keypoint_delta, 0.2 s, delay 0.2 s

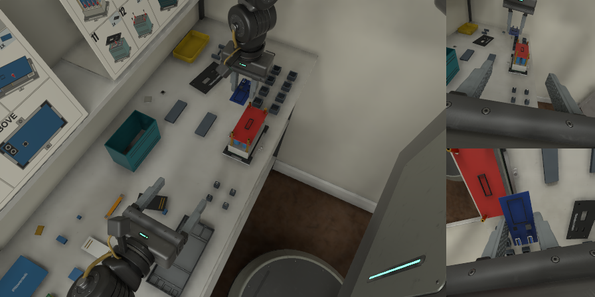R 65 601 533, 0 100 1, -89 0 45, 39. L -69 548 221, 46 20 86, 88 0 -47, 82. Base. Camera 1585, 2 86 51, 100 -2 0

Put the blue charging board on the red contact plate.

R515509441493499503509500495 L500500500 B500500500
